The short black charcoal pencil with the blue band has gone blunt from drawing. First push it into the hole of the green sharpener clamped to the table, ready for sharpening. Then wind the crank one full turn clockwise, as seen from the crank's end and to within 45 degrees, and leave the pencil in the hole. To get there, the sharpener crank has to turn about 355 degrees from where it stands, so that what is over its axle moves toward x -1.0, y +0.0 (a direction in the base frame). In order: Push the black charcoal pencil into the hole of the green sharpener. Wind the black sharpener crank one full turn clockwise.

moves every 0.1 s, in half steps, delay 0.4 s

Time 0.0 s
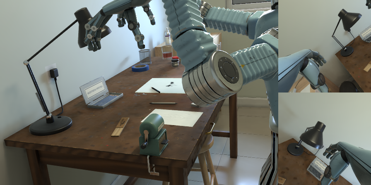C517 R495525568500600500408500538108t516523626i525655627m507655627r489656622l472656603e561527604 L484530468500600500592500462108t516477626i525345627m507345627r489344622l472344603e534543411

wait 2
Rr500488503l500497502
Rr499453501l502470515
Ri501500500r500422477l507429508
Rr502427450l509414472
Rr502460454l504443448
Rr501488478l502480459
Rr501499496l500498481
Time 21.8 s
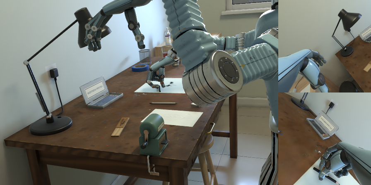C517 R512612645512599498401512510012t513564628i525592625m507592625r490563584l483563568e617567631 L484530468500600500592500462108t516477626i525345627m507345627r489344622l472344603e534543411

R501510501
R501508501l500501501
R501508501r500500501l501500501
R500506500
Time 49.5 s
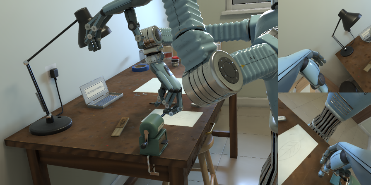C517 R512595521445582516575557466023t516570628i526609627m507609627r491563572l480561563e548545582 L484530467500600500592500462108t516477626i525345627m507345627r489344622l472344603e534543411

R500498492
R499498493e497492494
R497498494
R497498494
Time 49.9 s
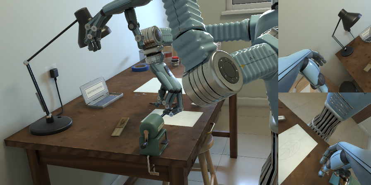C517 R511595520445582516575557466023t516570628i526609627m507609627r491563572l480561563e547545581 L484530467500600500592500462108t516477626i525345627m507345627r489344622l472344603e534543411

R499498493
R497498494
R497498494
R497498494
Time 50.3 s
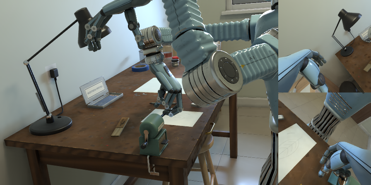C517 R511595519445582516575557466023t516570628i526609627m507609627r491563572l480560563e547543579 L484530467500600500592500462108t516477626i525345627m507345627r489344622l472344603e534543411

R497498494
hold
R499498493m499499500
hold
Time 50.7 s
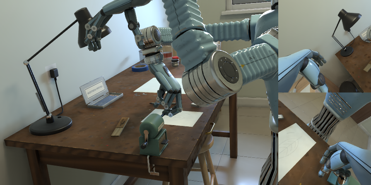C517 R511595518445582516575557467023t516570628i526609627m507609627r491563572l480561563e547543578 L484530468500600500592500462108t516477626i525345627m507345627r489344622l472344603e534543411

Rt500499500
hold
R501498501
R505498511m499498500
R509498524
R516498537m500499500
R520496547499508496500m501501500
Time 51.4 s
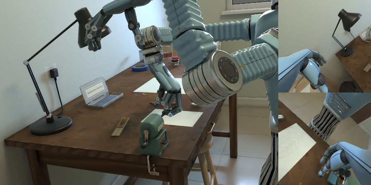C517 R511595518445582516575557467023t516569628i526609627m507609627r491563572l480561563e546543578 L484530468500600500592500462108t516477626i525345627m507345627r489344622l472344603e534544411

R521494554499516493500
R522490559500520492500
R520486559500520492500
R515478557499518493500e526486545
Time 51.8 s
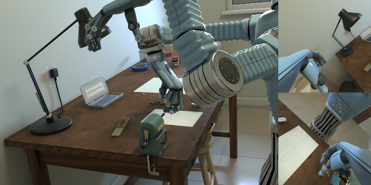C517 R513594524445582516575557466023t516569628i526609627m506608627r491563572l480561563e548544583 L484530467500600500592500462108t516477626i525345627m507345627r489344622l472344603e534544411

R514474556500518492500
R511468553500520492500
R511468550500518492500
R509468544502516493500
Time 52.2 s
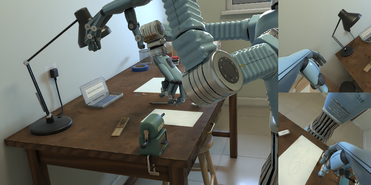C517 R518592537452585523572552455023t516569628i526609627m507609627r491563572l480561563e553544594 L484530468500600501592500462108t516477626i525345627m507345627r489344622l472344603e534543411

R506470538500514494500
R503476530500510497500
R504484521500508497500
R503492511
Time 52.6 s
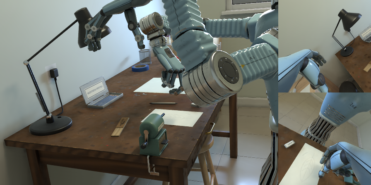C517 R521585549461588528568548445023t516569628i526609627m507609627r491563572l480561563e559541603 L484530468500600500592500462108t516477626i525345627m507345627r489344622l472344603e534544411

hold
hold
hold
Lt518488503i501491496m500496500r500499500
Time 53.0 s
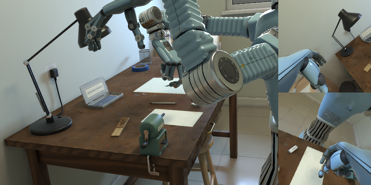C517 R522580555465589531565546440023t516569628i526609627m507609627r491563572l480561563e562539607 L484530468500600500592500462108t516477626i525345627m507345627r489344622l472344603e534543411

Lt548461495i501480490m500479497r499490497l499498498
Lt561431473i503466478m499457486r497472489l494493493
Lt539414447i503462465m498451473r494464480l489486485
Lt494421441m498464470r494469477l486483479
Lt479452461i501488483m499482480r495482482l489486480
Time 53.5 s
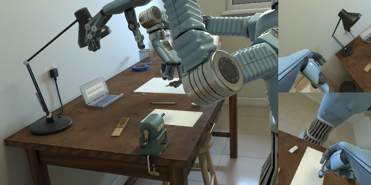C517 R522581555466589531565546440023t516569628i526609627m507609627r491563572l480561563e562538607 L484530467500600500592500462108t528471629i525339625m507342627r489343622l472344603e534543411

Lt482481485m500495493r498491489l495496493
Lt492496499i501503505m500510512l498500498
Lt493504510i502512518m500566544r501528526l500508509
Lt488510517i503527532m501630522r506599537l508553530
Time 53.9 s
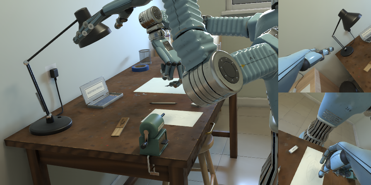C517 R522581555466589531565546440023t516569628i526609627m507609627r491563572l480561563e562538607 L484530467500600500593500462063t575372570i529298590m505287598r482302599l459329586e534543411

Lt480515518i502531531m501632464r509636489l519600508
Lt480512512m499579433r508603443l519600462
Lt487508506i500511508r503542437l520551444
Lt494505504i500504503l505511463
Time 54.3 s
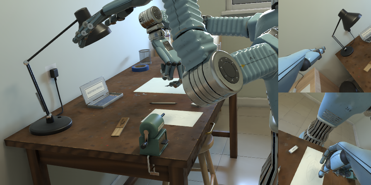C517 R522581555466589531565546440023t516569628i526609627m507609627r491563572l480561563e562538607 L484530467500600500592500462032t559365570i530305600m505328631r482316612l458335593e534543411

Lt497502501l499501487
Lt498501501m500500498r500500498l500500496
L504500493503500497500t499501501m500500498l501500498
L506502486506500494500t499501500e513504488
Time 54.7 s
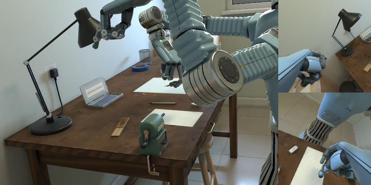C517 R522581555466589531565546440023t516569628i526609627m507609627r491563572l480561563e562538607 L484530467500600500593500462000t537379585i532332626m506437572r491441567l479443565e534543411

L509504480509498492500e520498484
L512506478513498488500l500500499e522502482
L515512472515498483500e522510482
L515518466517498481500e522520482
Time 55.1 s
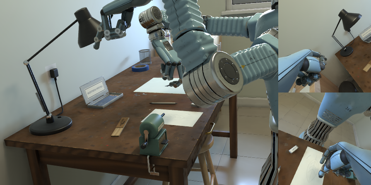C517 R522581555466589531565546440023t516569628i526609627m507609627r491563572l480561563e562538607 L484530467501600502592500462000t535381587i532333627m506437569r491442563l479443558e534544411

L516516465519498479500e525520482
L516518468517498481500e522520485
L518520469517498481500e526522484
L516526471519498479500e524522485
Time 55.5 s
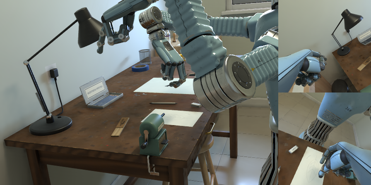C517 R522581555466589531565546440023t516569628i526609627m507609627r491563572l480561563e562539607 L487532462511599512593494463000t534381586i532333627m506437569r491442563l478443557e539545407

L518526472519498479500e529524484
L519528474517498481500e527520485
L516528476517498481500e532520484
L516528479517498481500e530518485
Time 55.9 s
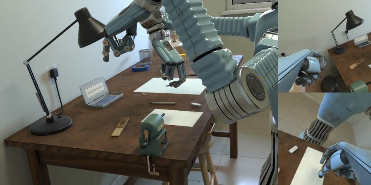C517 R522580555466589531565546440023t516569628i526609627m507609627r491563572l480561563e562539607 L492536455525593527592486463000t534381586i532333627m506437569r491442563l478443557e544551403

L516532479517498481500e531520487
L516534479519498479500e534522487
L515534483519498479500e536516485
L515534486519498479500e539514485
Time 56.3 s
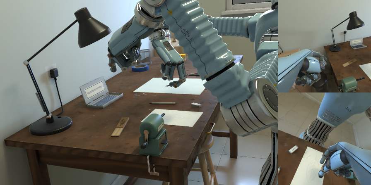C517 R522581555466589531565546440023t516569628i526609627m507609627r491563572l480561563e562539607 L496542450538583541590478461000t534381586i532333627m506437569r491442563l478443557e551556400

L512536486517498481500e534516490
L512540483517498481500e530522494
L510542485517498481500e528522495
L510542488519498479500e530516494
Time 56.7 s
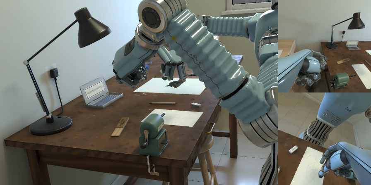C517 R522581555466589531565546440023t516569628i526609627m507609627r491563572l480561563e562539607 L500549446549569553586470459000t534381586i532333627m506437569r491442563l478443557e558561397

L513540488520498481500e527520496
L512542486519496482500
L507544490517496481500
L506544494517498481500
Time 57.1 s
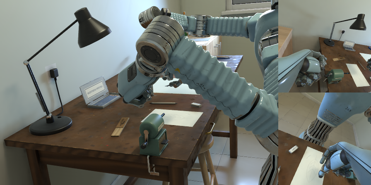C517 R522581555466589531565546440023t516569628i526609627m507609627r491563572l480561563e562539607 L502557444557553562582464456000t534381586i532333627m506437569r491442563l478443557e565565395

L506544497517498481500
L506544497517498481500
L507546496520498481500
L507548496520498481500
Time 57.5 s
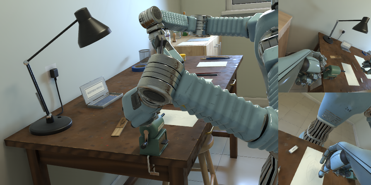C517 R522580555466589531565546440023t516569628i526609627m507609627r491563572l480561563e562539607 L505566442562534570577459452000t534381586i532333627m506437569r491442563l478443557e570571395

L506550497517498481500
L506552500517498481500
L506552500517498481500
L503550500516498482500
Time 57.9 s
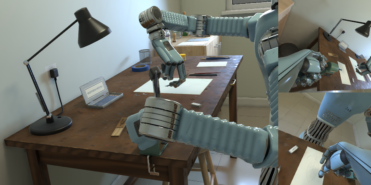C517 R522581555466589531565546440023t516569628i526609627m507609627r491563572l480561563e562539607 L506575441565513575571455446000t534381586i532333627m506437569r491442563l478443557e572578398

L504548504515498486500
L508548512510498490500
L512544522
L513540529
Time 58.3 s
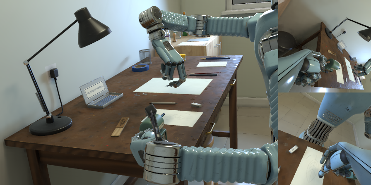C517 R522581555466589531565546440023t516569628i526609627m507609627r491563572l480561563e562539607 L507586441564493576565453441000t534381586i532333627m506437569r491442563l478443557e574585401

L513532529500500500500
L509524521
L507512510
L503504503
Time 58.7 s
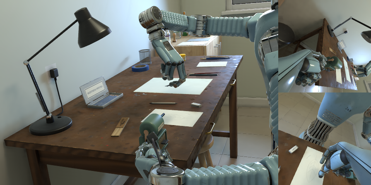C517 R522581555466589531565546440023t516569628i526609627m507609627r491563572l480561563e562539607 L509595444563484576563453438000t534381586i532333627m506437569r491442563l478443557e575591404

hold
hold
L501498501
L501496504
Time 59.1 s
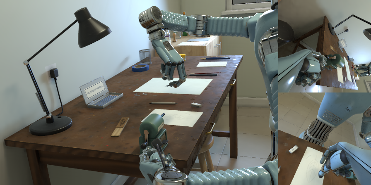C517 R522581555466589531565546440023t516569628i526609627m507609627r491563572l480561563e562539607 L510600448563484576563453438000t534381586i532333627m506437569r491442563l478443557e578594407

L503496511
L505498517
L509500519
L511500517
L508502514
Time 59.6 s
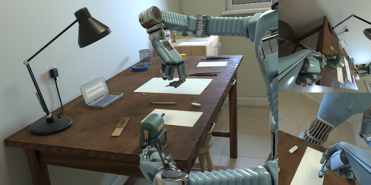C517 R522581555466589531565546440023t516569628i526609627m507609627r491563572l480561563e562539607 L510600449563484576563453438000t534381586i532333627m506437569r491442563l478443557e579594407

L504502513
L500502511
L497504508
L496504507
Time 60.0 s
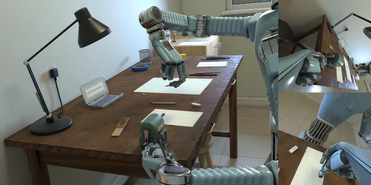C517 R522581555466589531565546440023t516569628i526609627m507609627r491563572l480561563e562539607 L512600453563484576563453438000t534381586i532333627m506437569r491442563l478443557e581596407

L493504504
L491504503
L491502503
L491502505
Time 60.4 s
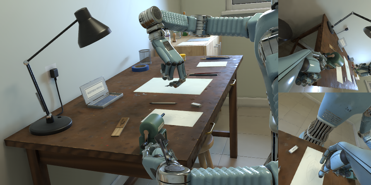C517 R522581555466589531565546440023t516569628i526609627m507609627r491563572l480561563e562539607 L512601455563484576563453438000t534381586i532333627m506437569r491442563l478443557e581597408

L491502505
L490502507
L487502507i500499499
L486500505
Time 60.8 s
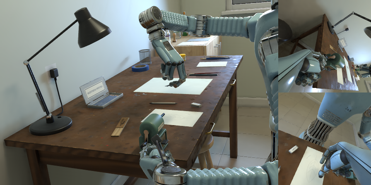C517 R522581555466589531565546440023t516569628i526609627m507609627r491563572l480561563e562539607 L510601455563484576563453438000t534381586i532334628m506437569r491442563l478443557e579597409

L486498505
L486496505
L487494504
L489494505
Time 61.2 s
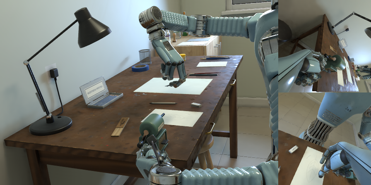C517 R522581555466589531565546440023t516569628i526609627m507609627r491563572l480561563e562539607 L507602457563484576563453438000t534381586i532334628m506437569r491442563l478443557e577597409

L489492505
L487490504
L487490504
L489490505
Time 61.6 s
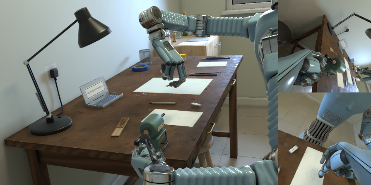C517 R522581555466589531565546440023t516569628i526609627m507609627r491563572l480561563e562539607 L504601458563484576563453438000t534381586i531333627m506437569r491442563l478443557e574597410

L490490507
L491488505
L494488506
L494486506i501499500
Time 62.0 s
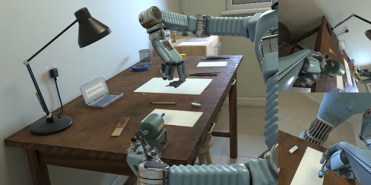C517 R522581555466589531565546440023t516569628i526609627m507609627r491563572l480561563e562539607 L501599459563484576563453438000t534381586i531333627m506437569r491442563l478443557e571596410

L496486504
L497484503i501500500
L499484501
L499484501
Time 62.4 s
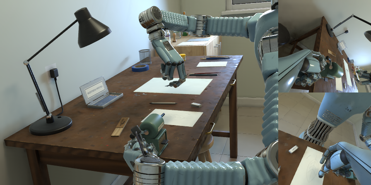C517 R522581555466589531565546440023t516569628i526609627m507609627r491563572l480561563e562539607 L500597460563484576563453438000t534381586i531333627m506437569r491442563l478443557e569595410

L500484500
L500484500i501501500
L503484500
L504484499
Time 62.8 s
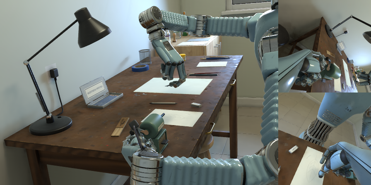C517 R522581555466589531565546440023t516569628i526609627m507609627r491563572l480561563e562539607 L499594461563484576563453438000t534381586i532332627m506437569r491442563l478443557e568595410

L504486499
L506488500i500501501
L506490500
L503494500
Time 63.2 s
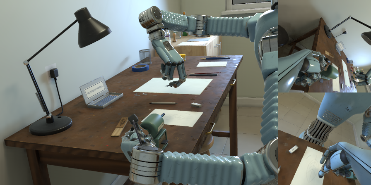C517 R522581555466589531565546440023t516569628i526609627m507609627r491563572l480561563e562539607 L499590460563484576563453438000t534381586i532333626m506437569r491442563l478443557e568594409

hold
L500498500i499501501
hold
hold
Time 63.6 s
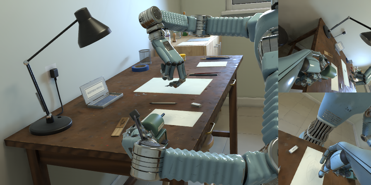C517 R522581555466589531565546440023t516569628i526609627m507609627r491563572l480561563e562539607 L500588460563484576563453438000t534381586i533333627m506437569r491442563l478443557e569593408

Li500502501
L503498500
L504496502
L507494502
L508492500
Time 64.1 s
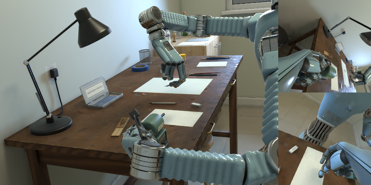C517 R522581555466589531565546440023t516569628i526609627m507609627r491563572l480561563e562539607 L500588460563484576563453438000t534381586i532333627m506437569r491442563l478443557e569593408

L509490497
L509490495
L511490495i500500499
L511490495
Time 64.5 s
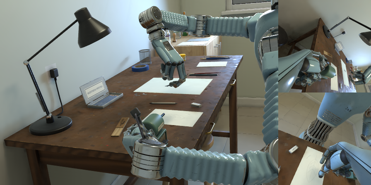C517 R522581555466589531565546440023t516569628i526609627m507609627r491563572l480561563e562539607 L501587460563484576563453438000t534381586i532334628m506437569r491442563l478443557e569593408

L511492495
L514492495i500501501
L514492495i500500501
L514494495i500502502
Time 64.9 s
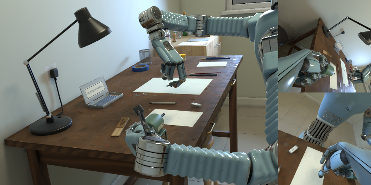C517 R522581555466589531565546440023t516569628i526609627m507609627r491563572l480561563e562539607 L503585459563484576563453438000t534381586i532334627m506437569r491442563l478443557e571592407

L513496493i500501501
L513496493
L513498493
L516500493i499500500
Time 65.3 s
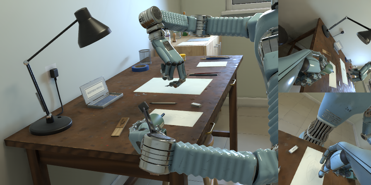C517 R522581555466589531565546440023t516569628i526609627m507609627r491563572l480561563e562539607 L505583458563484576563453439000t534381586i532333627m506437569r491442563l478443557e573592406

L516502493
L514502495
L514504495
L513506493i500499500
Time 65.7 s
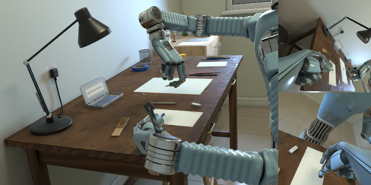C517 R522581555466589531565546440023t516569628i526609627m507609627r491563572l480561563e562539607 L508583457563484576563453438000t534381586i532334628m506437569r491442563l478443557e576592405

L511506495
L513506496
L513506496i500500499
L511510497i500499499
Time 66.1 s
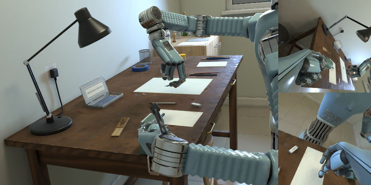C517 R522581555466589531565546440023t516569628i526609627m507609627r491563572l480561563e562539607 L511584455562484576563453438000t534381586i531334627m506437569r491442563l478443557e579592405

L509512497i500500499
L507512499
L506512497i500501500
L506514497
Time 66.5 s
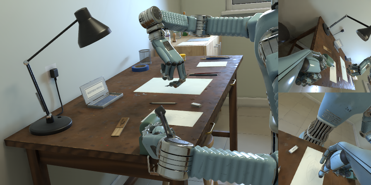C517 R522581555466589531565546440023t516569628i526609627m507609627r491563572l480561563e562539607 L514585454563484576563453438000t534381586i532333627m506437569r491442563l478443557e582593405

L506514497i500501501
L506512500
L506512500
L504514499
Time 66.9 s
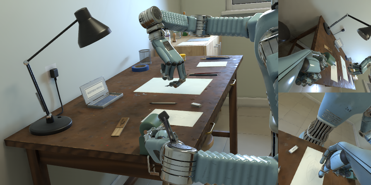C517 R522581555466589531565546440023t516569628i526609627m507609627r491563572l480561563e562539607 L515588454563484576563453438000t534381586i532333626m506437569r491442563l478443557e583594405

L501516499
L500516500i500499500
L500514500
L499514501
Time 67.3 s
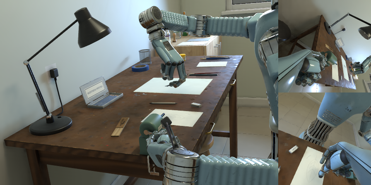C517 R522581555466589531565546440023t516569628i526609627m507609627r491563572l480561563e562539607 L516591454563484576563453438000t534381586i532334627m506437569r491442563l478443557e585595406

L496514501
L491514503
L491512503
L491510503
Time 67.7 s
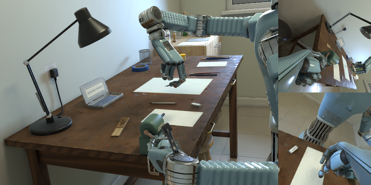C517 R522581555466589531565546440023t516569628i526609627m507609627r491563572l480561563e562539607 L516595453563484576563453438000t534381586i532333627m506437569r491442563l478443557e585596407

L493512504
L491512505
L491510505i500499499
L493508504
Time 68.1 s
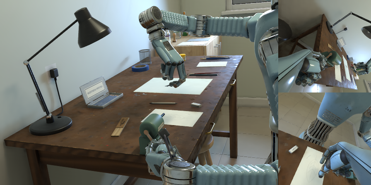C517 R522581555466589531565546440023t516569628i526609627m507609627r491563572l480561563e562539607 L514598454563484576563453438000t534381586i532333628m506437569r491442563l478443557e583597408

L493506504
hold
L499502501
L499502501
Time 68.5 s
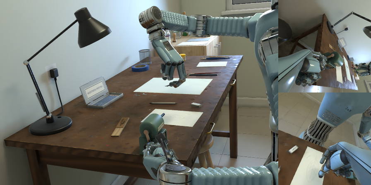C517 R522581555466589531565546440023t516569628i526609627m507609627r491563572l480561563e562539607 L512600455563484576563453438000t534381586i532333627m506437569r491442563l478443557e582597409

hold
hold
L500498500
hold
